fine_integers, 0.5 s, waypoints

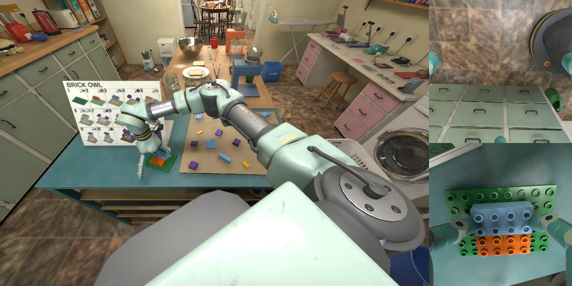R 533 -12 891, -2 -3 -100, -99 -14 2, 109, tips 0 -36 145, 36 21 147, -95 55 130. L 359 429 1095, 0 0 -100, 0 -100 0, 142, tips 0 82 147, 71 -41 147, -71 -41 147. Base. Head -32 50. Camera 91 -38 1432, 54 -34 -77, -53 -85 0
53333,-1237,89077,23447,-20421,18,10878,0,-3593,14509,3581,2111,14723,-9508,5463,12954,35854,42906,109480,31401,7,-34,14210,0,8200,14657,7109,-4106,14653,-7109,-4103,14653,0,0,0,-5569,8735

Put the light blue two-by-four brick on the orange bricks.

53319,-1283,88573,23526,-20307,-80,9387,0,-2369,14147,2452,571,14323,-9517,5461,12946,35860,42899,109481,31400,7,-47,14210,0,8202,14656,7109,-4106,14653,-7109,-4104,14653,4,6,4,-5557,8731
